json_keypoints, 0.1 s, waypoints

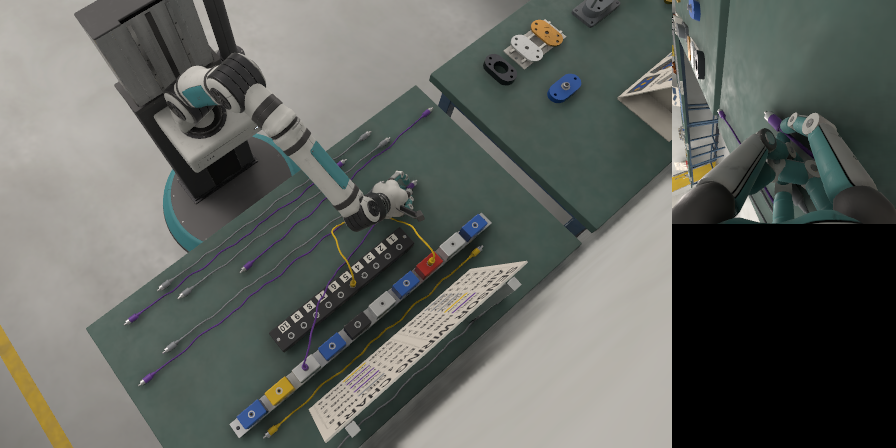R 612 311 15, -9 74 -67, -52 -60 -60, 21, tips 0 23 110, 8 -4 144, -16 -18 82, -6 6 144, -23 -8 146. Base. Camera 944 -186 1311, -27 21 -94, 62 78 -1
{"arm": {"points": [621.9, 222.3, 95.4, 622.3, 323.5, 27.7, 600.7, 298.6, 2.9], "thumb": [0.0, 23.0, 110.2], "index": [8.1, -4.0, 144.1], "middle": [-15.8, -18.0, 82.0], "ring": [-6.1, 6.4, 143.9], "little": [-23.0, -7.6, 146.5]}, "base": [0.0, 0.0, 0.000]}

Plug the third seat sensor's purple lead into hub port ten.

{"arm": {"points": [620.7, 220.1, 115.1, 619.9, 320.4, 46.6, 600.2, 297.7, 24.0], "thumb": [0.0, 28.4, 100.2], "index": [0.9, 1.0, 139.1], "middle": [-12.6, -16.8, 93.9], "ring": [0.3, -0.1, 138.1], "little": [-22.8, -7.5, 146.3]}, "base": [0.5, -0.1, 0.000]}
